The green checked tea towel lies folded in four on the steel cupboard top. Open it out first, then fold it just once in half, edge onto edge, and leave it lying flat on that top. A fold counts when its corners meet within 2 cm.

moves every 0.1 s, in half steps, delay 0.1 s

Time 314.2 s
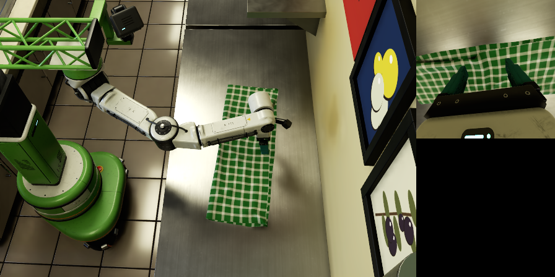C557 R542843461512599499488501401085e456792444

R516586499504514519460
R511576498502510514460
R504556499501504507460
R501534499500502500462
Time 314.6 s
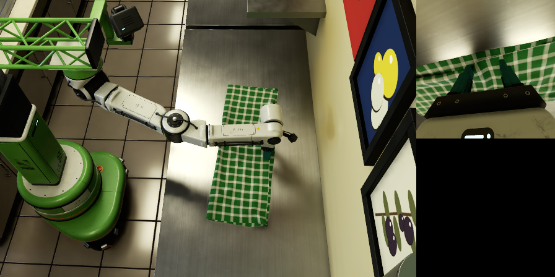C557 R544859461500600501481501402051e462799455

R500524500499502499481
R500510500
hold
hold
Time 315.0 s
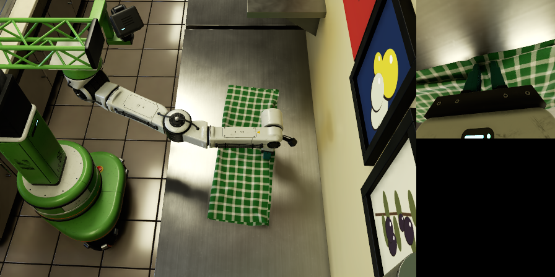C557 R545863461501600500480501402019e462800455

hold
R500504500
R499504501501498501512
R500504506
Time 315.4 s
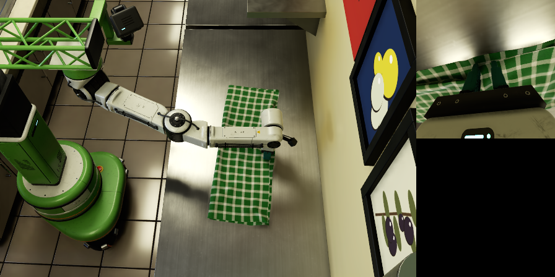C557 R545863461501600500480501402031e462800456

R501504510500500500514
R501504513
R501504513500500500513
R501504513
